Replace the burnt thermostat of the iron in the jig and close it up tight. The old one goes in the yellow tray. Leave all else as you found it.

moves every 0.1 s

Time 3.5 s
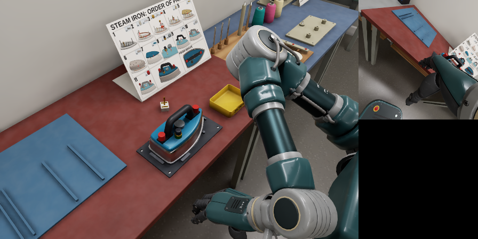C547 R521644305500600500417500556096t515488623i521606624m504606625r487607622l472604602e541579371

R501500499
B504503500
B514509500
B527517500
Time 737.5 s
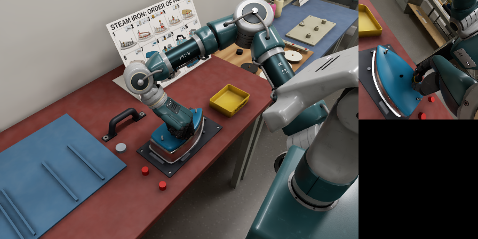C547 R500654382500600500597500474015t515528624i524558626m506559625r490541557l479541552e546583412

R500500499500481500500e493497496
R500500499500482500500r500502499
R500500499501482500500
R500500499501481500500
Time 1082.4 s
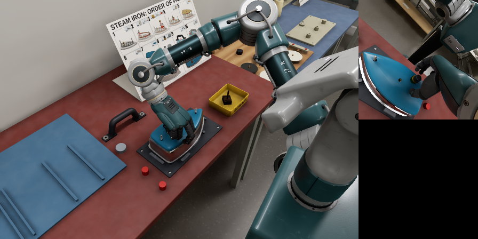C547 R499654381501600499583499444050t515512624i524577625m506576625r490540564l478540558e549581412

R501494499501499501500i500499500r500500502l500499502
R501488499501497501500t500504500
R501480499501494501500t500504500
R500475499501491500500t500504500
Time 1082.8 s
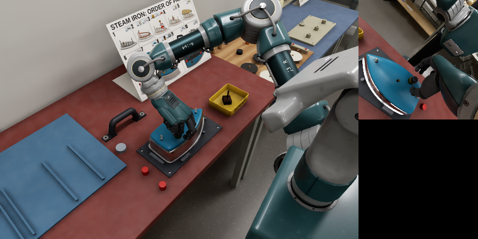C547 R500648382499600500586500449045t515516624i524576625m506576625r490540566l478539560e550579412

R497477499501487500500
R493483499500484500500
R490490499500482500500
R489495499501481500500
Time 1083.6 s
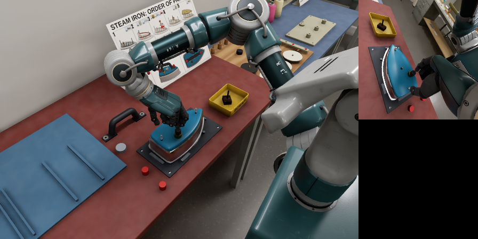C547 R491641382499600499600501500044t515517624i524576625m506576625r490540566l478539560e540576405

R488501500501482500500e487496489
R488501499501482500500e488490486
R488500499500481500500
R488501499500481501500e491498492
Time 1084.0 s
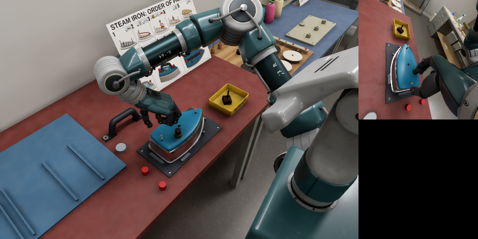C547 R486642382500600499596500528044t515517624i524576625m506576625r490540566l478539560e535574400

R489501500500482501500e493494489
R489500499501482500500e493491487
R489501499501482500500
R488502499500482500500
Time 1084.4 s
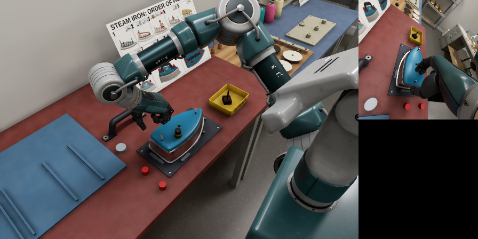C547 R481643383500600500585500553044t515517624i524576625m506576625r490540566l478539560e532572396

R489501500500482500500
R489500500500481501500e497499496
R488501499500481501500
R488500499501482500500
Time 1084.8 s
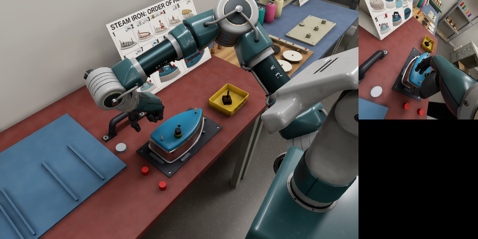C547 R475643383500600499567501574044t515517624i524576625m506576625r490540566l478539560e531572395

R488501499501482500500
R489501500500482500500
R489501500500482501500
R489500500500482501500
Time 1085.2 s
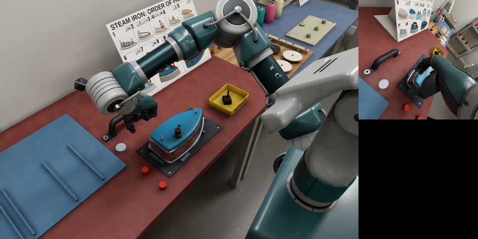C547 R470644384500600499544501590044t515517624i524576625m506576625r490540566l478539560e530572395

R488500499500481500500
R488501499500481500500
R488501499501482501500
R489500499501482501500e503499502
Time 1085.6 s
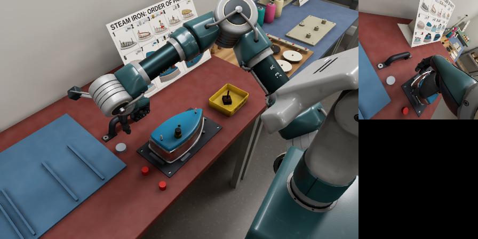C547 R465644384500600499518501598044t515517624i524576625m506576625r490540566l478539560e531573396

R489501499500482500500
R489501499500482500500
R488503499500482500500e503508509
R488504499500481501500
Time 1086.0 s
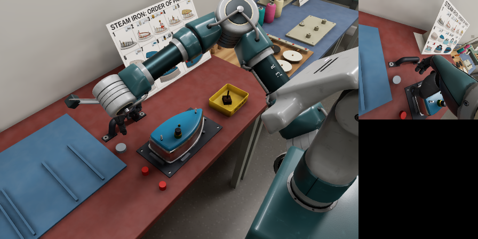C547 R459645384500600499490501599044t515517624i524576625m506576625r490540566l478539560e532574398

R490507499500481501500
R491509499500482500500
R492514499500482500500
R493521498500482501500
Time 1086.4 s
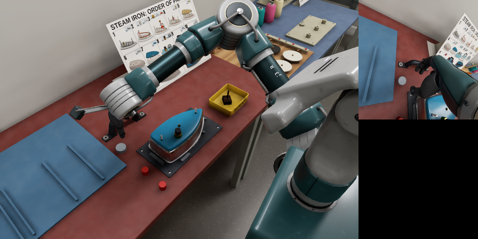C547 R455650384501600499463501593044t515517624i524576625m506576625r490540566l478539560e533577402

R494527498500482501500
R495529499500482500500
R495527500500484500500
R496523499500486501500
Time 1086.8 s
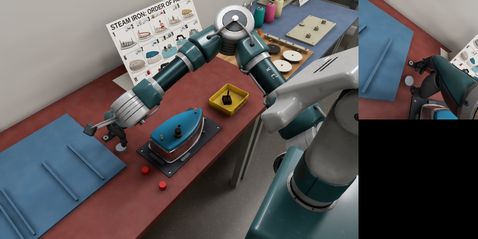C547 R453662384501600499440501580044t515517624i524576625m506576625r490540566l478539560e534584406

R498517499500490501500
R499511499500494500500
R500504499500497500500
R500501499
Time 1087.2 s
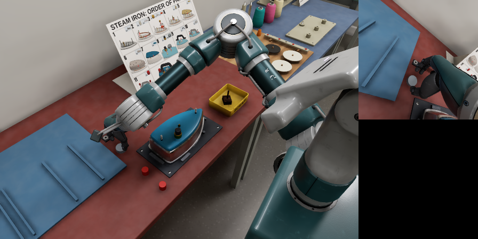C547 R452667384501600499434501575044t515517624i524576625m506576625r490540566l478539560e534587408

hold
hold
R500501499
R501503499
R501507499500499500500
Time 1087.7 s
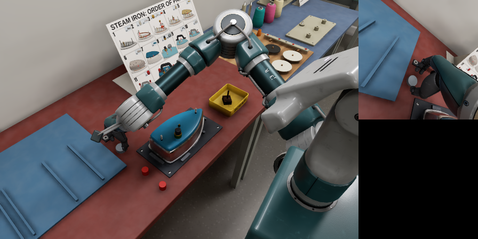C547 R453667384501600499434501575044t515517624i524576625m506576625r490540566l478539560e534588408

R501509500
R500510500501500501500
R500509500501500501500
R501508499
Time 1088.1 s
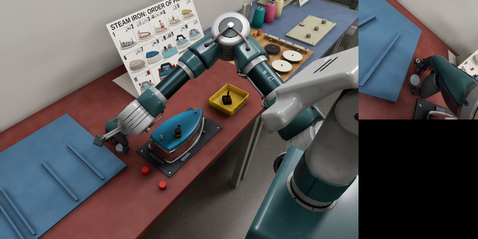C547 R452672385500600500433500574044t515517624i524576625m506576625r490540566l478539560e533590409

R501505499
R500502499
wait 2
Rt500502500i500498500m500498500
Rt500504500i500495500m500496500
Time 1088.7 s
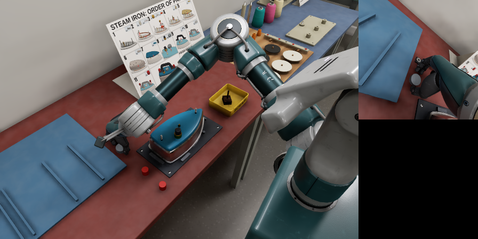C547 R452673385500600500433500574042t515518624i524575625m506575625r490540566l478539560e533591409

Rt500504500
Rt500504500i500495500m500496500
Rt500504500i500495500m500496500
Rt500504500i500495500m500496500
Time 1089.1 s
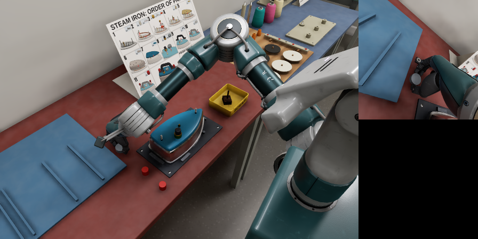C547 R452673385500600500433500574032t515522624i524569625m506569625r490540566l478539560e533591409

Rt500504500i500495500m500496500
Rt500504500i500495500m500496500
Rt500499500i500500499m500496501
Rt500502499i500498499m501500500
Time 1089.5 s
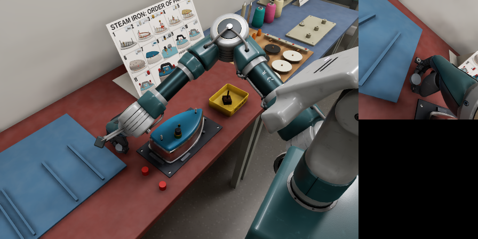C547 R452673385500600500433500574029t515522625i524567625m506566626r490540566l478539560e533591409

Rt501511498i499494499m500497499r500500499l501501498
Rt502520495i499490498m500494497r500500497
R501496498t502524493i498488497m499490496l501500497
R501491498r500500497l500500497
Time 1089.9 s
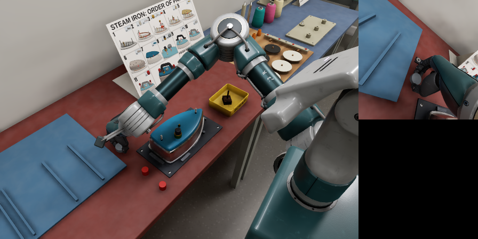C547 R453672385500600500433500574025t515526624i524566625m506566625r490540563l479539557e533591409

R500484499i498487496m500489496r500500497
R500479500r500500497l500500498e505488498
R503475500r500500497l501501498
R507473501
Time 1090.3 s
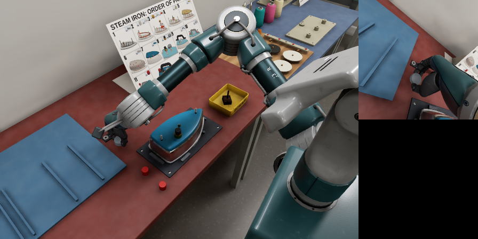C547 R453663385500600500433500574025t515526624i524566625m507566625r490540560l479540554e536586408

R513474503r500501497l500501498
R517477506
R520479507
R522481507r500501499l500501498
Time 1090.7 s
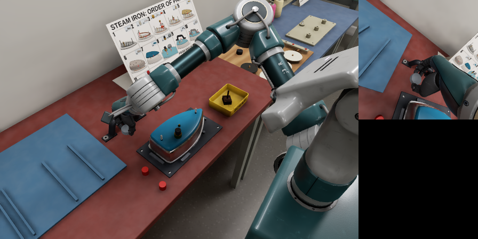C547 R461653388500600500433500574025t515526624i524566625m507566625r490541557l479541552e545581411

R523482506
R524482506
R524483505r499501499
R525485505
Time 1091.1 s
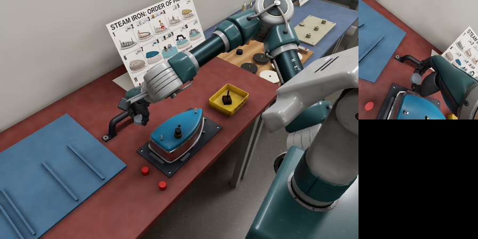C547 R472646391499600500433500574025t515526624i524566625m507566625r490542556l478542551e557579414

R527489504e528497504
R528491503500500499500
R528495502
R529499501
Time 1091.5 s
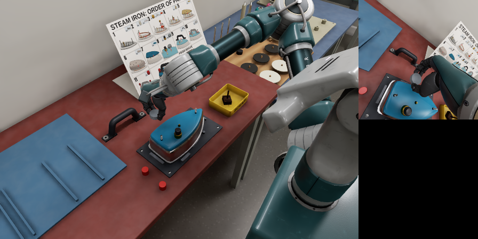C547 R484643393500600500433500574025t515526624i524566625m507566625r490542556l478542551e570579416

R529501500
R528502499
R528505499
R527507499
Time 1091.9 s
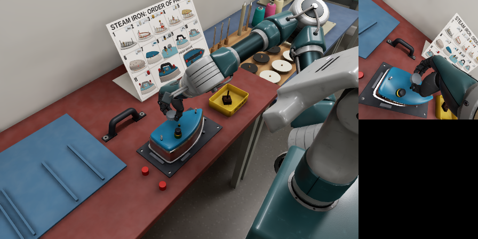C547 R496645393500600500433500574025t515526624i524566625m507566625r490542556l478542551e582583418

R520512499
R511516499
R503515499e502505501
R500510499
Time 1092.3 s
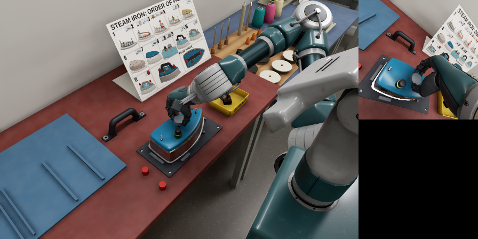C547 R500651394500600500433501574025t515526624i524566625m507566625r490542556l478542551e586587420

R500504498
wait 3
R500500498
hold
R500500498
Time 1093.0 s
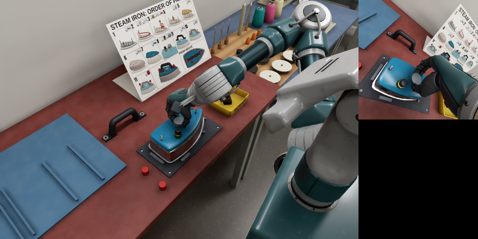C547 R500652393500600500433501574025t515526624i524566625m507566625r490542556l478542551e586587420

R500501498
hold
R501501498
R501502498
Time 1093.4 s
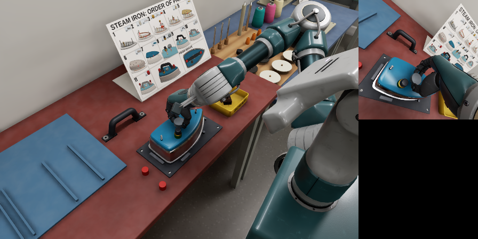C547 R500652393500600500433500574025t515526624i524566625m507566625r490542556l478542551e585587420

R501503499
R500502499
R500502498
R500502498
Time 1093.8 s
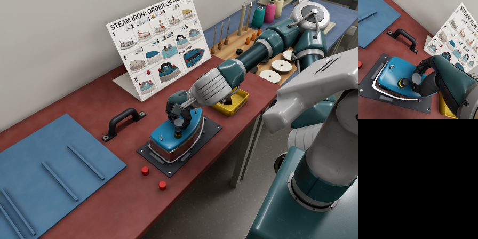C547 R500653393500600500433501574025t515526624i524566625m507566625r490542556l478542551e585588420

R500502498
hold
R500501499
Rt503522494i498488497m499489495r500501500
